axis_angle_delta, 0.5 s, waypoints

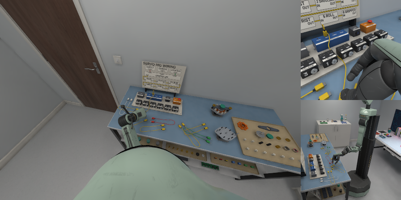R 603 30 107, 52 17 -83, 28 -96 -2, 9, tips 19 36 149, 21 76 150, 8 53 89, -14 48 80. Base. Head -8 50. Camera 106 -10 854, 64 -9 -76, -13 -99 0

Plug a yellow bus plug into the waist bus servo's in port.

position: -1.6 1.7 -2.4; rotation: 0.05 -0.02 -1.00 37.4; gripper: 0.9; thumb: 0.0 0.0 0.0; index: 0.0 0.0 0.0; middle: 0.0 0.0 0.0; ring: 0.0 0.1 -0.1
base: 0.0 0.0 0.0
head: 0.1 0.0
